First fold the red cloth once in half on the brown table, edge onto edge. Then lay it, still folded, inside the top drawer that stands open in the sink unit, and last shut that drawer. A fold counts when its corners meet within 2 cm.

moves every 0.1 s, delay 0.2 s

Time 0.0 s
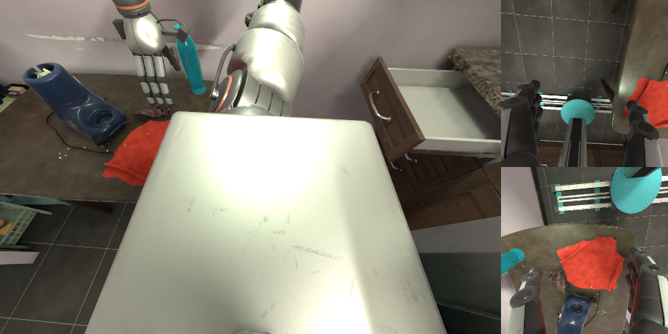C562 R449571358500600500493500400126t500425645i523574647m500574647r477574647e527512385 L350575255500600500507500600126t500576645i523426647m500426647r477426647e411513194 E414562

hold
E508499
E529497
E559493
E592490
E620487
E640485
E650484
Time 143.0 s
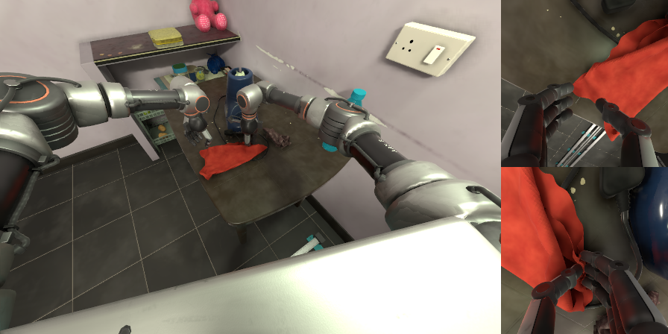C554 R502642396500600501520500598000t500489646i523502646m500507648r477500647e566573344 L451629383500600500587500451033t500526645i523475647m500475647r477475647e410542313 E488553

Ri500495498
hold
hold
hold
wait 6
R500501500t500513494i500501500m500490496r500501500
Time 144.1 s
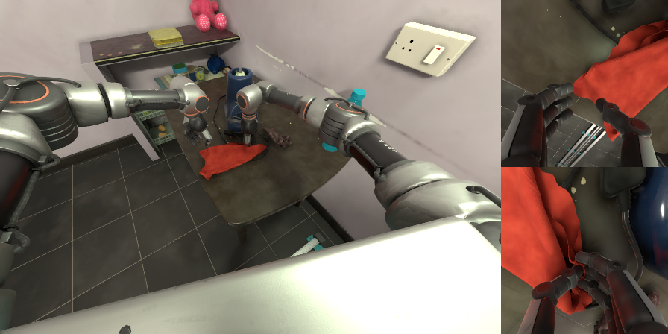C554 R502642396500600500520500598000t500490645i523496644m500507648r477494644e566573344 L451629383500600500587500451033t500526645i523475647m500475647r477475647e410542313 E488553

R500499500t500503497i500510502m500499498r500511502
R500498500t500490499i500522503m500512499r500521503
R500496500t500483500i500526503m500512498r500525502
R500495500t500482500m500516499
R500495500t500488501i500512501r500515501
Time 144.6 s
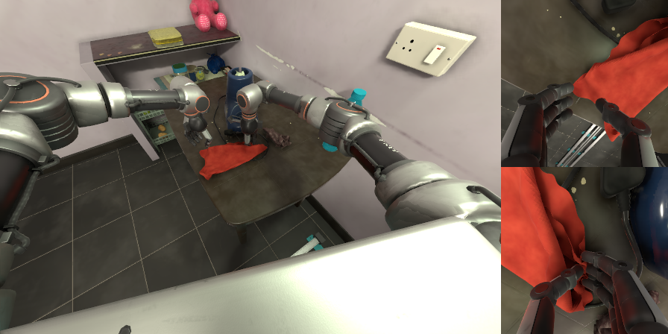C554 R503642396500600500520500598012t500485644i523513646m500514647r477510646e567572344 L451629383500600500587500451033t500526645i523475647m500475647r477475647e410542313 E488553

R501494500t500495500i500505500
R501491500r500506500
R502487500
R503485500e505498500
R503484499e506497500
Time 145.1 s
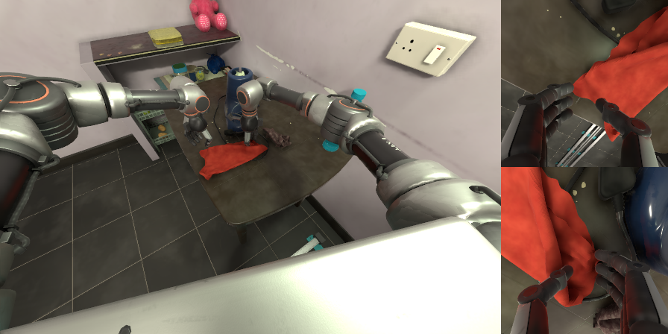C554 R503637396500600501520499598033t500474645i523524647m500525646r477525647e568570344 L451629383500600500587500451033t500526645i523475647m500475647r477475647e410542313 E488553

R503484499
R502486500
R502489500
R501493499
hold
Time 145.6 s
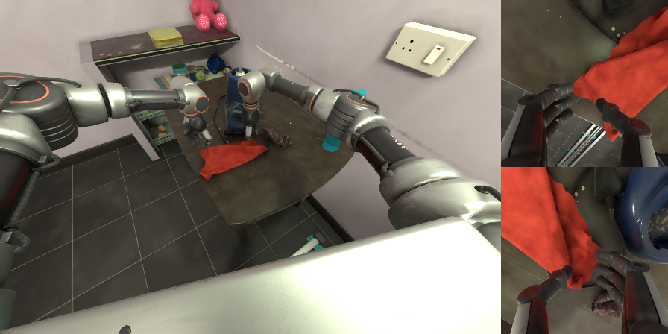C554 R505629395500600501520499598034t500474645i523524647m500525646r477525646e571567345 L451629383500600500587500451033t500526645i523475647m500475647r477475647e410542313 E488553

hold
hold
hold
hold
R500504504500505500500t500505500i500496500m500496500r500495500
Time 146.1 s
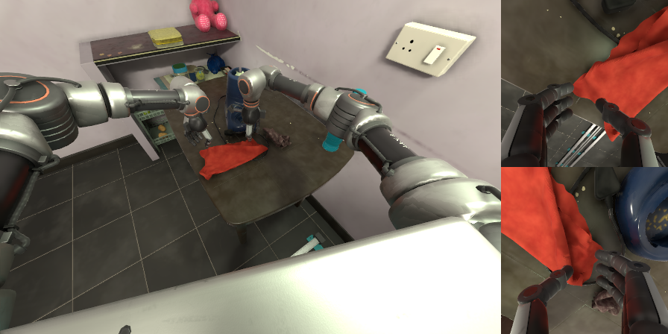C554 R505629395500600500520500598034t500474645i523524647m500525646r477525646e571567345 L451629383500600500587500451033t500526645i523475647m500475647r477475647e410542313 E488553

R501507508500511500500
R501509510500516500500t500504500i500496500m500496500
R501510511500519500500t500503499m500499500r500499500
R501512512500520500500t500506498i500496499m500497499r500497499
R502513513500521500500t500501500i500499500m500499500r500499500
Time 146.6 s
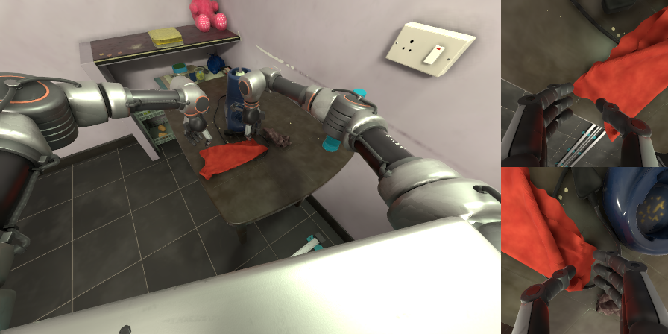C554 R505632399500600500541500591026t500478645i523521647m500521646r477521646e567568344 L451629383500600500587500451033t500526645i523475647m500475647r477475647e410542313 E488553

R501514512501518500500t500499501
R501514509501514500500i500501500m500500501
R501513505501509500500
R501512503500505500500
R500511502
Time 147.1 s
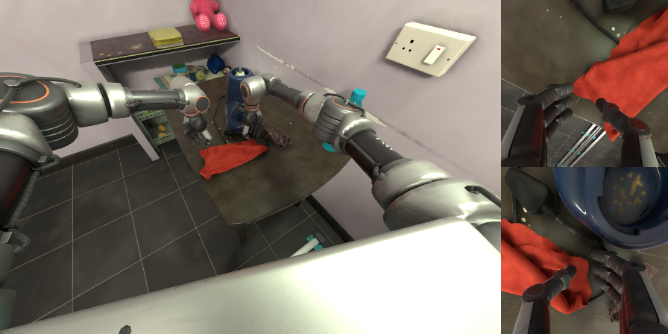C554 R505639404500600500565500576024t500479645i523519647m500520646r477520646e562570344 L451629383500600500587500451033t500526645i523475647m500475647r477475647e410542313 E488553

R499509501
R499505500501500500500
hold
hold
Rt500499500
